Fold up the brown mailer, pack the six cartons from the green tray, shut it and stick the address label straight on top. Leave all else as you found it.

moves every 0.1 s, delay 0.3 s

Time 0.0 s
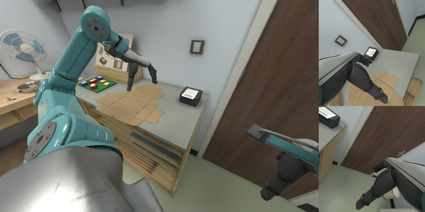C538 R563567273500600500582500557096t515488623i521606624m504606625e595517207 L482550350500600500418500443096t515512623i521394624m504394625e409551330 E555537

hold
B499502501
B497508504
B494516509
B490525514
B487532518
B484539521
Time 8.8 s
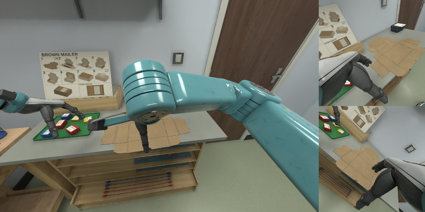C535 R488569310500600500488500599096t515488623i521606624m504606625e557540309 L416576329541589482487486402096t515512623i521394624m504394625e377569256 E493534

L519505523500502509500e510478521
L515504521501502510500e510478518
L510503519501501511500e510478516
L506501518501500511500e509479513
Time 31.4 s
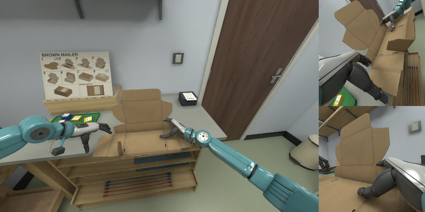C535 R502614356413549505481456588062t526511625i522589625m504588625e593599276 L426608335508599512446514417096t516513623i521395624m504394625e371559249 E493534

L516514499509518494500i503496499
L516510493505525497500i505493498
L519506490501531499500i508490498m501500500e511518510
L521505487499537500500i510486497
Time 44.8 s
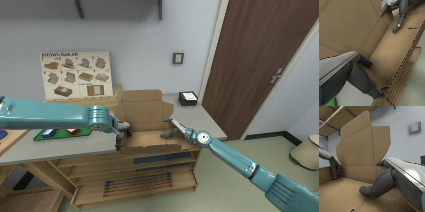C535 R503614355413549506481455587053t524517624i521585625m504586625e594599275 L456612335494599489478488403081t511500624i521406627m507402625e398529281 E493534

Lt506500501i500497499
Lt506500501m495501500
L497499503502504501500t506500501i500496500
L498497503501517499500t506500501
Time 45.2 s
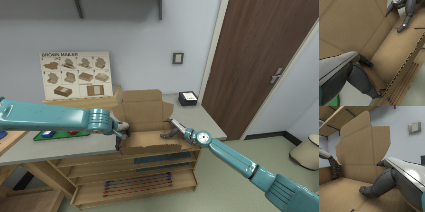C535 R503614355413549506481455587053t524517624i521585625m504586625e593599275 L456611335495599491482491402080t509501624i521408627m509402626e398529281 E493534

L498487503500521499500i500498499m498500499
L499473502500513499500t502502500i500498499m498498499
L503467498499499500500t501506499i500494499m499494500
L508473492496484500500t501507499i500494499m499494500e509477498
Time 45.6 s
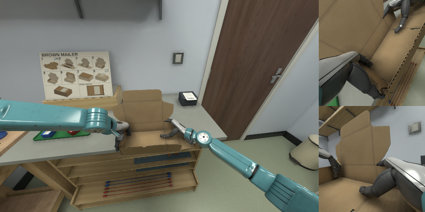C535 R503614355413549506481455587054t524517624i521585625m504586625e594599275 L455610336495600492467491406085t514503625i521403626m506403626e395528278 E493534

L513481488494474500500i500496499
L514485486492469500500t500504499i500498499m500496500
L506487484493473500500
L490489481495482500500
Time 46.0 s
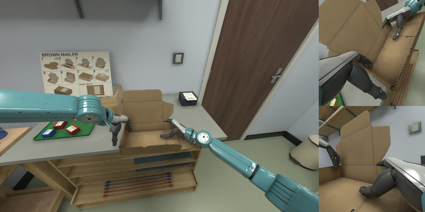C535 R503614355413549506481456587054t524517624i521585625m504586625e594599275 L457599333496599488474488404096t515509624i521398625m504397625e398520277 E493534

L484493483497491500500
L489497491
Lt500501500
L500500501500500500500
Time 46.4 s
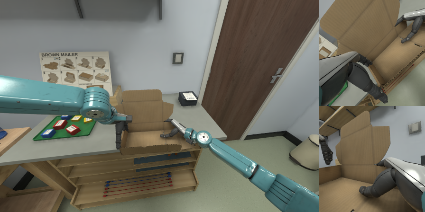C535 R503614355413549506481455587054t524517624i521585625m504586625e594599275 L457593326501598480507480402096t515511623i521399626m504394626e398516275 E493534

hold
hold
L501507501e503499502
L502514501500499500500
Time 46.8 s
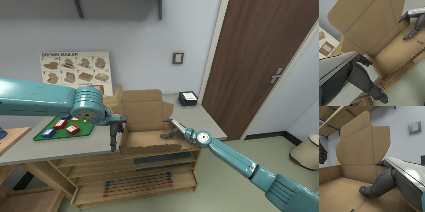C535 R503614355413549506481456587054t524517624i521585625m504586625e594599275 L456593324502598479508479403096t515512623i521399626m504394626e397516274 E493534

L501515500
L500513500
L500512500i500495498
L499515500i500494498
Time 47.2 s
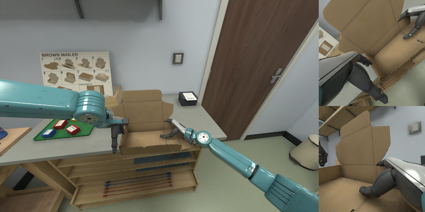C535 R503615355413549506481456587054t524517624i521585625m504586625e593599275 L456596324502598479509479403096t515512623i521399626m504394626e398516275 E493534

L499515500i501492498
Li502491497
Li502491497
Li502490497
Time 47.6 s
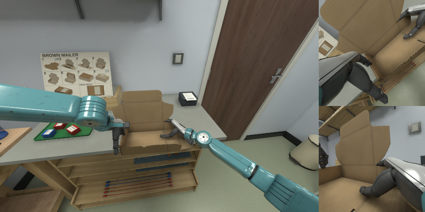C535 R502615355413549506481455587053t523517624i521585625m504586625e593600276 L457598325502599483509483402096t515512623i520399626m504394626e398518277 E493534

Li503490496
L497513501i503490496
Li503492497
L497507500
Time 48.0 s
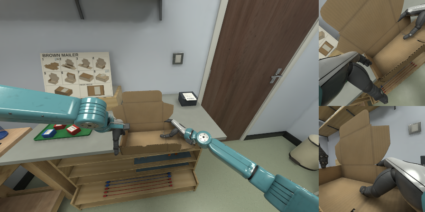C535 R502615355413549506481455587053t523517624i521585625m504586625e593600276 L457598325502599484509484402096t515512623i520396625m504394625e398518277 E493534

L497494501
L500484504496503500500
L509484511500514499500i499500500
L517494516504524498500i498505502e502503503
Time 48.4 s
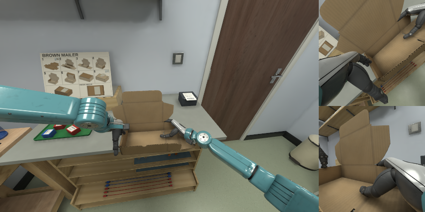C535 R503615355413549506481455587053t524517624i521584625m504586625e593600275 L456598324502598482509482402096t515512623i523389622m504394625e398517276 E493534

L521502521506530497500i498506503e502509506
L522505522507533497500e502514508
L522506522507534497500e501518509
L521508522508532497500e504520511
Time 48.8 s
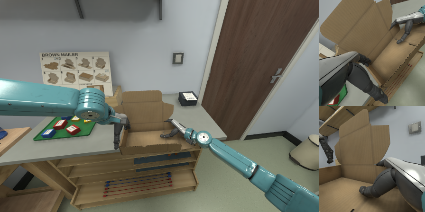C535 R503614355413549506481455587053t524517624i521584625m504586625e593599275 L461594329500599485485485402096t515513623i522391623m504394625e398517276 E493534

L518512520507529497500
L513520516506523498500
L506532509504513499500
L501540503e502521506
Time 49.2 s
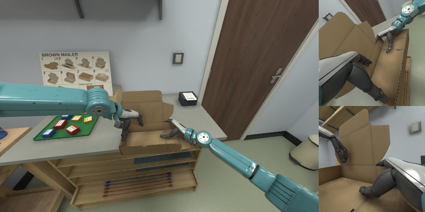C535 R503614355413549506481455587053t524517624i521584625m504586625e594599275 L471597339499600497438497422096t515512623i521396625m504394625e400526281 E493534

L498538500e503517505
L496530500e501514503
L496521501e499511501
L496515501e500508501
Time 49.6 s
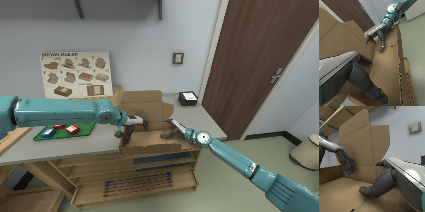C535 R503614355413549506480455587053t524517624i521584625m504586625e594599275 L472609341500600500429500429096t515512623i521396625m504394625e401534284 E493534

L498509500
Lm499499500
L498508500
Lm498499500
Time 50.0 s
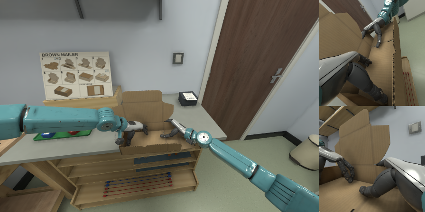C535 R503615355413549506481455587053t524517624i521584625m504586625e593600275 L471616342501600502429502429096t515512623i521396625m505394625e401539285 E493534

Lm498499501
hold
hold
Lm498499501
Lm497499501
hold
Lt501499500
Lm497499501
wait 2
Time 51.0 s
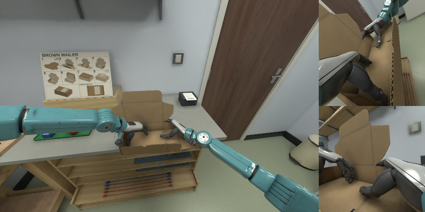C535 R503615355413549506481455587053t524517624i521584625m504586625e593600275 L471616341501600502429503430096t515512623i521396625m505394625e401539285 E493534

Lm497499501
hold
hold
Lt501498500
hold
Lt501497500
hold
Lt501496501
Lt501496501m497499501
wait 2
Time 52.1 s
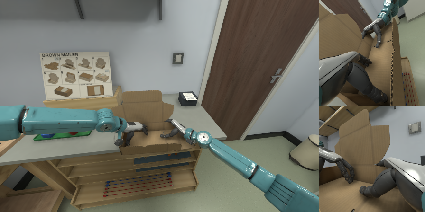C535 R503615355413549506481455587053t523517624i521584625m504586625e593600276 L471616341502600502429503430096t516510623i521396625m504394626e401539285 E493534

Lt500497501
hold
Lt500497501
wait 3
R499509497495500498500 Lt500498500m497498500
R501506496491502497500i500500501
R502504497489503497500t492488500i500503500m500502500e523462521
R504499495488502498500t494491500i500502500m500501500e517470514 Lt500497501
R508496495486502498500t495488500i500507500m500506500e508496497 Lt499497501
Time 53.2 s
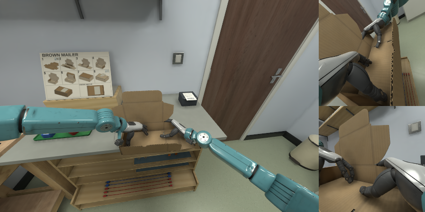C535 R503614355414550505481459589054t522516624i521584625m504586625e597594279 L471616341502600502429503430096t516509623i521396625m504393626e401539285 E493534

R510492498484505497500t496494500i500502500m500501500 Lm497500500
R511490500483506497500t499493500i500505500m500505500
R512488501484506496500t500497500i500502500m500503500
R517490501487506494500t500493500i500508500m500508500 Lt499497500
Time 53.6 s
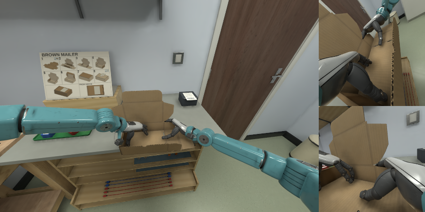C535 R504613353415553500483473595067t516506624i521588625m504588625e602588281 L471616341501600502429502430096t516510623i521396625m504393625e401538284 E493534

R523491502492507491500t500498500i500503500m500503500 Lt499498500m498500501
R527493503498505487500t500494500i500507500m500507500 Lt499497500
R528495504504500484500t500490499i500509499m500510500 Lt499497501m499501501
R523499505510490480500i500509499m500510500
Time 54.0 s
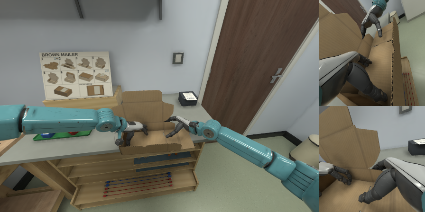C535 R510608352418557495491496599079t515500625i521594625m504594625e604587279 L471616341501600502429502430096t516510623i521396625m503393625e401538284 E493534

R517502506514482477500
R513502506516478476500 Lm499501501
R513502505516477475500
R513502505517477475500
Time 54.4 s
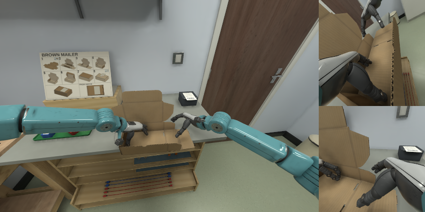C535 R523606354436577498485491598096t515489623i521606624m504605625e609578281 L471616341501600502429502429096t516510623i521396625m503393625e401538284 E493534

R512503504517478476500 Lt499498500
R507505503516479478500 Lm499502502
R502508501514481483500
R495512498513486495500 Lt499497500
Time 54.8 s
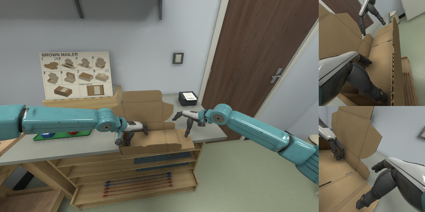C535 R529607355464593501454481587096t515488623i521605625m504606625e609573283 L471616341501600502429502429096t516509623i521396625m504393625e401538284 E493534

R491515494511488505500 Lt499498500
R492512491506480506500
R493506489501471503500
R493506487499465501500 Lm499502500
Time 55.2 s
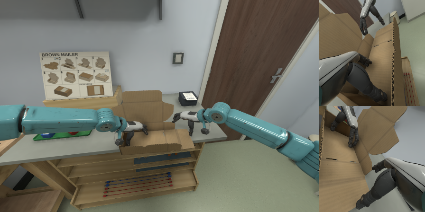C535 R530610356483597516429477566096t515488623i521605625m504606625e609572284 L471616341502600502429503429096t516509623i521396625m504393626e401538284 E493534

R493505486499465500500
R489501485498478495500i501502499
R483497485496494488500t498498499i502503499
R475495488495509486500 Lm499502501
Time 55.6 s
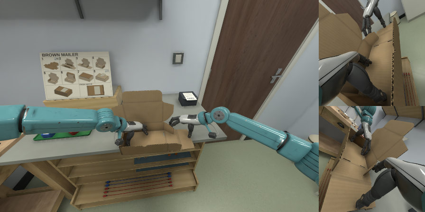C535 R527612350473596510409471530096t516489623i520604625m504606625e606574286 L471616341501600502429502429096t515509623i521396625m504393625e401538285 E493534

R470495493496518488500
R468498502498519494500i500501500
R474499508500516499500t500501501
R499500499501513502500i499500500
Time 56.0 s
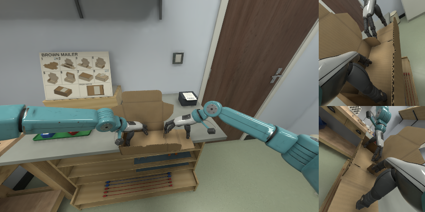C535 R519611344488599503405488528096t515487622i522605624m504606625e601569292 L471616341501600502429502429096t515509622i521396625m504393625e401538284 E493534

R526498485502512503500m500502500e532496478 Lm499502502
R543498480503510505500e545492466
R547498481503506506500
R549497485501497503500m500499500
